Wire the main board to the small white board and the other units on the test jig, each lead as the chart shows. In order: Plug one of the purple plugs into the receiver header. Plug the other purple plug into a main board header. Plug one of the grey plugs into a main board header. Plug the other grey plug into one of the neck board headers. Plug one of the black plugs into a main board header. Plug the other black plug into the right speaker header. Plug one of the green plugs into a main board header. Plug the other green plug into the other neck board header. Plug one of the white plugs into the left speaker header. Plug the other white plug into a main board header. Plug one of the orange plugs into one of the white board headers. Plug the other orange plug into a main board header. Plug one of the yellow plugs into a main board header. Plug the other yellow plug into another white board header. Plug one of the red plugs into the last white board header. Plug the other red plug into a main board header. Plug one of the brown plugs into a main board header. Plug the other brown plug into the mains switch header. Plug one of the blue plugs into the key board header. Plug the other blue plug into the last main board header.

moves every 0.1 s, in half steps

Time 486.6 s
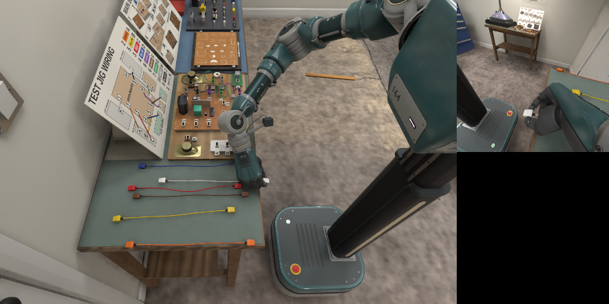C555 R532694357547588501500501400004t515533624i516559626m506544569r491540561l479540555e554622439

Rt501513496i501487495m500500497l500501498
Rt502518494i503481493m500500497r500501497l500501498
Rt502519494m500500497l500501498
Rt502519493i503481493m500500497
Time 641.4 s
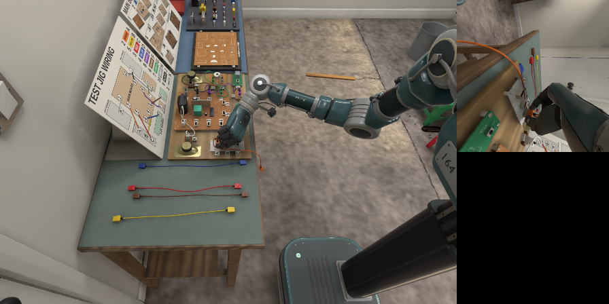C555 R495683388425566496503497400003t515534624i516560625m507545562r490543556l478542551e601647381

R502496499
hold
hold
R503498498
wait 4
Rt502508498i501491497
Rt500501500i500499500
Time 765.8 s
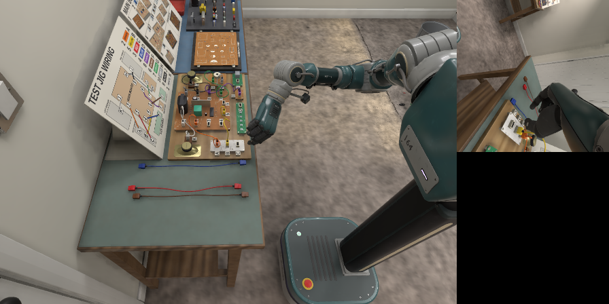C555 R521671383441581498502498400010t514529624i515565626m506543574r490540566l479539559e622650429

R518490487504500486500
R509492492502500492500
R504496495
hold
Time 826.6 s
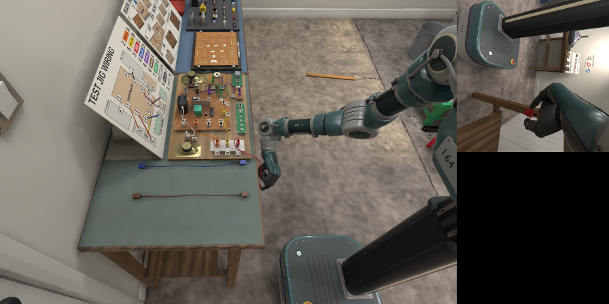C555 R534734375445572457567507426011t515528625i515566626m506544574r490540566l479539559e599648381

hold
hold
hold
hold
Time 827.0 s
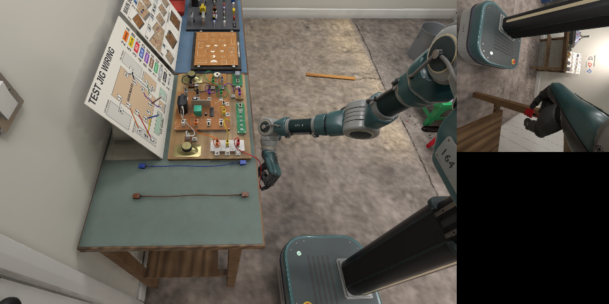C555 R534734375445572457566507426011t515528625i515566626m506544574r490540566l479539559e599648381

hold
hold
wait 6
Rt500505500i500494500
Rt500506500i500493500
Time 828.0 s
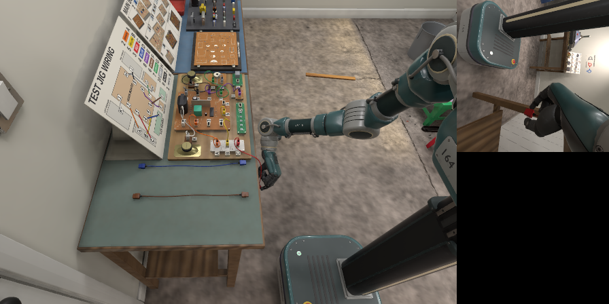C555 R534734375445571457566507426008t515531625i515563626m506544574r490540566l479539559e599648381

Rt500506500i501493500
Rt500501499i501496499
Rt500506498i501492498
Rt501510497i502489496m500500497r500500497l501501498
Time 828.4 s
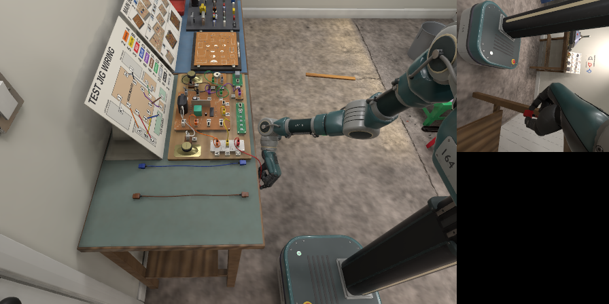C555 R534734375445572457566507426004t515532624i516559626m506544574r490540566l479539559e599648381

Rt501512497i502488496
Rt501512497m500500497r500500497l501501497
Rm500500497r500500497
Rm500500497l500500498
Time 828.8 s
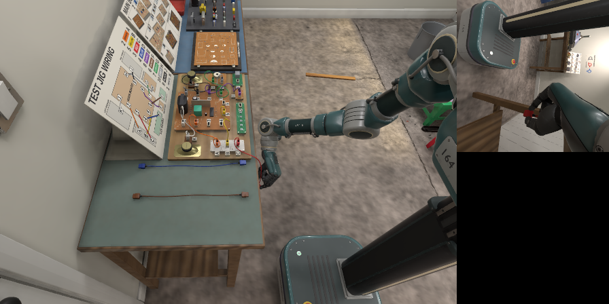C555 R534734375445572457566507426004t514532625i516558626m507544569r490540562l479540556e599648381

Rm500500497r500500497l500500498
Rt502515495i502486495m500500497l500500498
Rt502516495i502485495m500500497r500501497l500501498
Rm500500497l500501498
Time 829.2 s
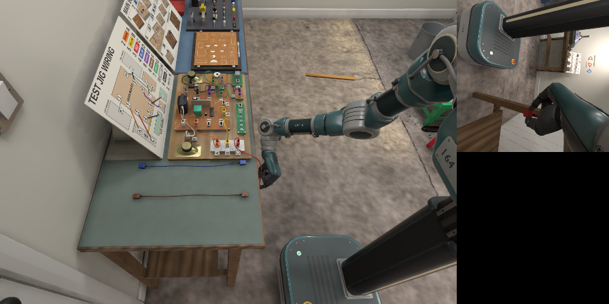C555 R534734375445572457566507426003t514533624i516559626m507544566r490541559l479541553e599648381

Ri502484494m500500497r500501498l500501498
Rm500501498r500501498l500501498
hold
hold
Rm500500499r499501499
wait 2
Rt501510497i502490497
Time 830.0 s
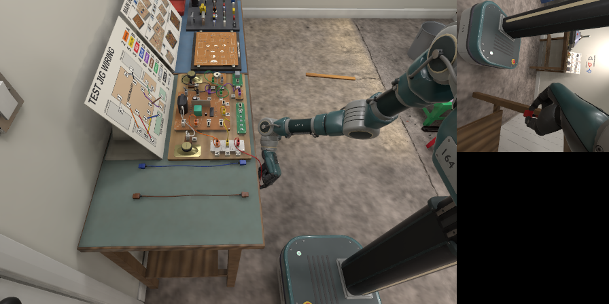C555 R534734375445572457566507426004t514533624i516558626m507545563r490542556l478542551e599648381

Rt500502499i500498499
Rt500499500i500501500
Rt500499500
Rt500498500i500502500
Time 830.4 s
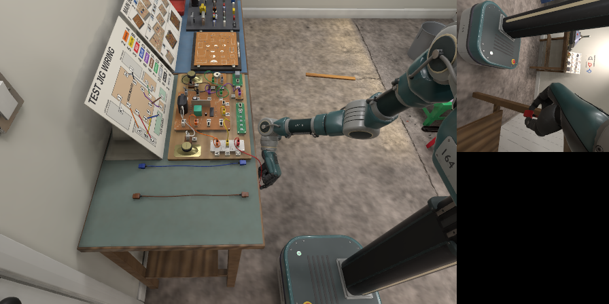C555 R534734375445572457566507426007t514531625i516560626m507545563r490543556l478542551e599648381

Rt500498500i499502500
Rt500496500i499506500m500500502r500499502l500499501
Rt501498500m500499504r501497503l500500503
Ri500503500m500497506r500498506l500499503
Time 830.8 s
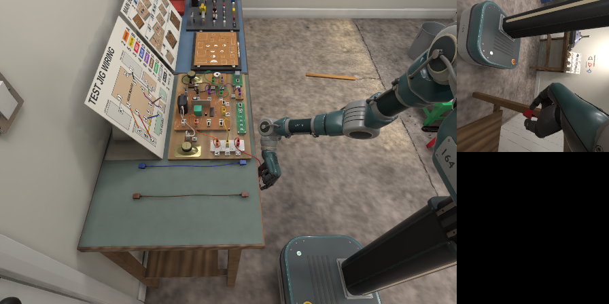C555 R534734375445572457566507426012t514527625i515565626m507544564r490541558l478541552e599648381

Rt501501500m500499507r500499504l501498506
Rr500500503
Rm500500503r500500502l500500503
Rm499500502r500500502l500500502
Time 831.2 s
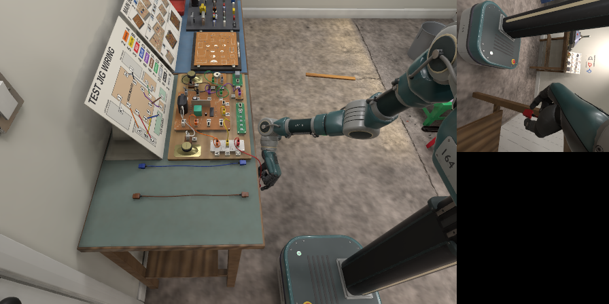C555 R534734375445572457566507426011t515528625i515566626m507543571r490540563l478539558e599648381

Rm499500502r500500502
Rr500500502
Rm500501502r500500502
hold
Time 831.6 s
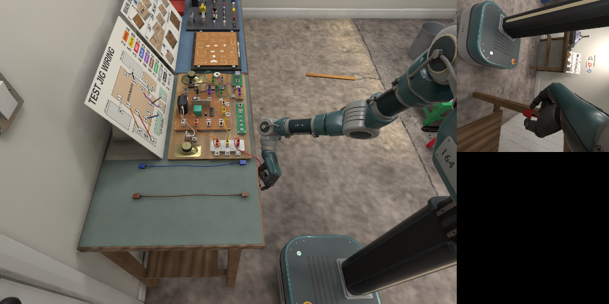C555 R534734375445572457566507426011t515528625i515566626m506543574r490540566l478539559e599648381

R501500497
R500500496
R499500494
R499498494
hold
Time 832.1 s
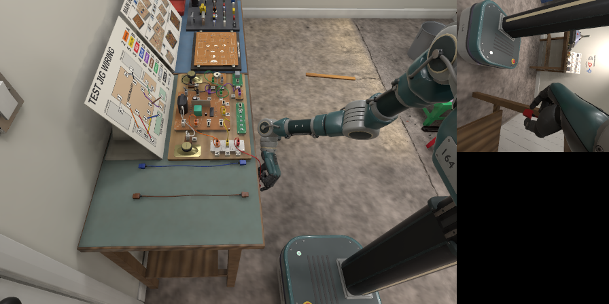C555 R534734374445572457566507426011t515528625i515566626m506544574r490540566l478539559e599648381

hold
hold
hold
hold
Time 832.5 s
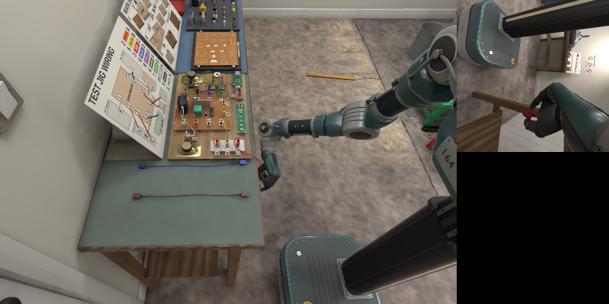C555 R534734374445572457566507426011t515528625i515566626m506544574r490540566l478539559e599648381

hold
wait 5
Rt500505500i500493500
hold
Rt500505500i501492500
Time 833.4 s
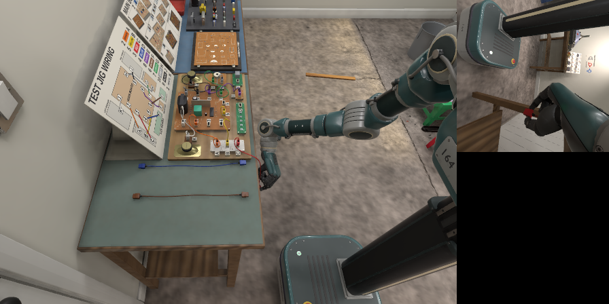C555 R534734374445572457566507426006t515532625i515561626m506544574r490540566l478539559e599648381

Rt500501499i501495499
Rt500506498i501492497m500500499
Rt501512497i502488496m500500497r500500497l501500498
Rt501513497i502487496
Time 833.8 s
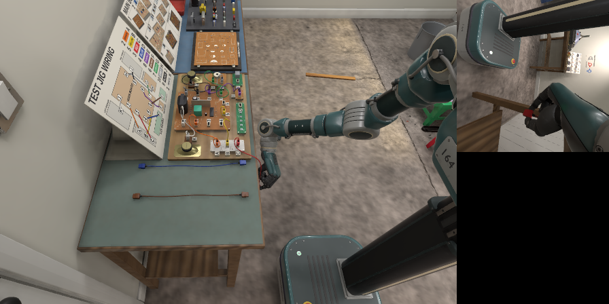C555 R534734374445572457566507426005t514531624i516558626m506544573r490540565l479539559e599648381

Rm500500497r500500497l501501497
Rm500500497r500500497
Rm500500497l500500498
Rm500500497r500500497l500500498
hold
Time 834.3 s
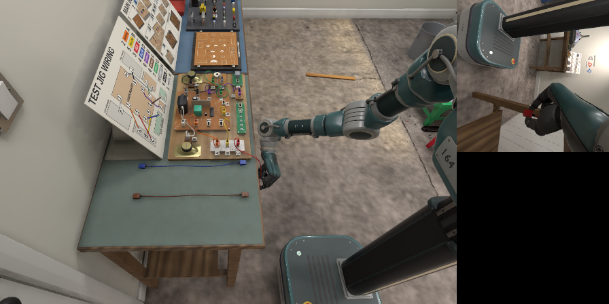C555 R534734374445572457566507426004t514532625i516558626m506544568r490540560l479540555e599648381

Rt502516495i503485494m500500497r500501497l500501498
Rt502517495i503484494m500500497l500501498
Rm500500497r500501498l500501498
Rm500500497r500501498l500501498
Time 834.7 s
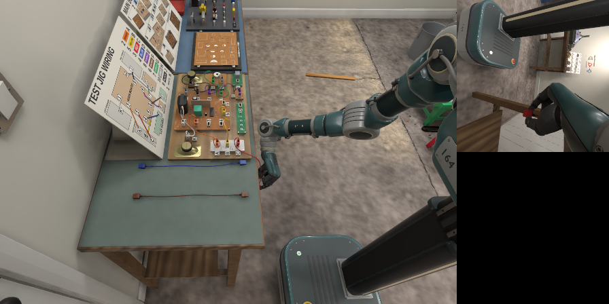C555 R534734374445572457566507426004t514532625i517557626m506544565r490541557l478541552e599648381

hold
hold
Rm500501499r499502499
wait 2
R504494500
R510490501
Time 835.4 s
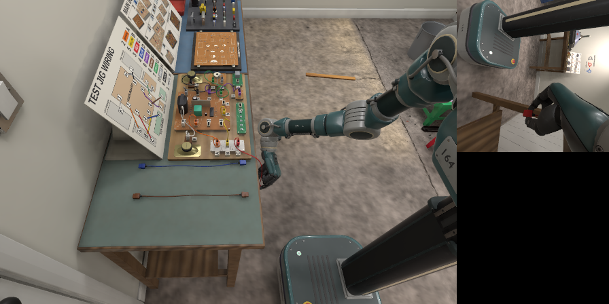C555 R534734374445572457567507426004t514532625i517557626m506545562r490543556l478542551e600648381

R515484503
R518476503498502501500
R518468503498504501500
R517462502498506501500
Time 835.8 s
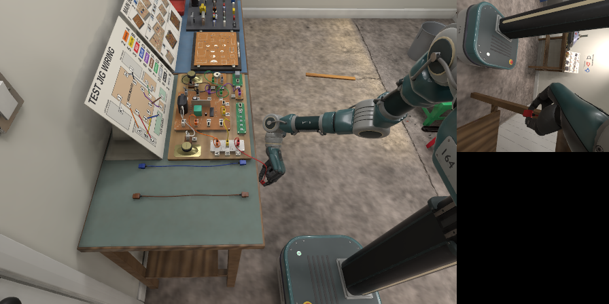C555 R538728375444571458565507424004t514532625i517557626m506545562r490543556l478542551e607648381

R514458501496510500500
R514458501494512501500
R512458500494512501500
R509456499494512501500e533498490
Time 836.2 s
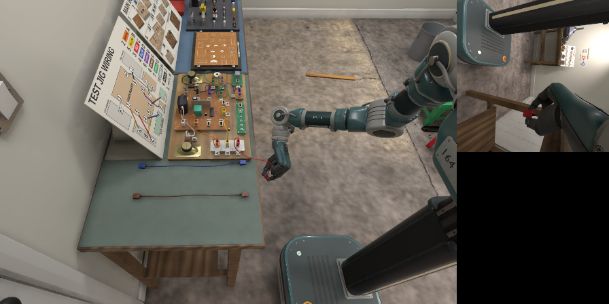C555 R540719376440569461558504419004t514532625i517557626m506545562r489543556l478542551e616647381

R507456500494512501500
R506458499494512501500
R504456500496514500500
R506456499496514500500
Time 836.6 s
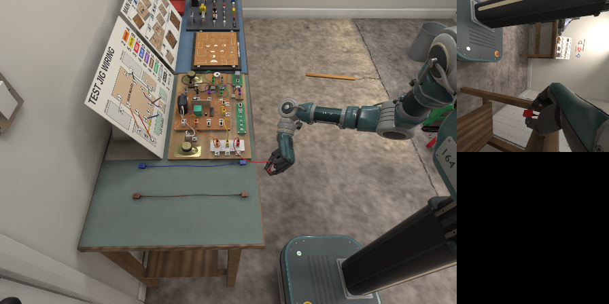C555 R541709377436568464549501413004t513532625i517557626m506545562r489543556l478542551e623646379

R505456497498512501500
R503456498500512500500e525498488
R502456499500512500500
R500456500499512498500
